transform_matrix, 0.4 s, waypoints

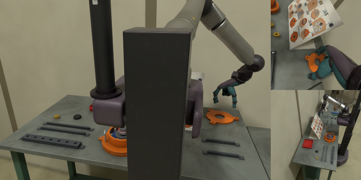R 478 -228 139, -6 -6 -100, 59 80 -9, 81, tips 15 -1 124, 23 94 126, 6 95 125, -10 40 66, -21 39 59. Base. Camera -561 -89 586, 89 28 -36, 29 -96 -1
matrix: -0.805 0.591 -0.057 0.478 0.593 0.802 -0.064 -0.228 0.008 -0.086 -0.996 0.139; gripper: 0.081; thumb: 0.015 -0.001 0.124; index: 0.023 0.094 0.126; middle: 0.006 0.095 0.125; ring: -0.010 0.040 0.066; little: -0.021 0.039 0.059
base: 0.000 0.000 0.000

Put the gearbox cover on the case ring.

matrix: -0.824 0.567 -0.009 0.548 0.567 0.824 -0.010 -0.268 0.001 -0.013 -1.000 0.072; index: 0.023 0.095 0.126
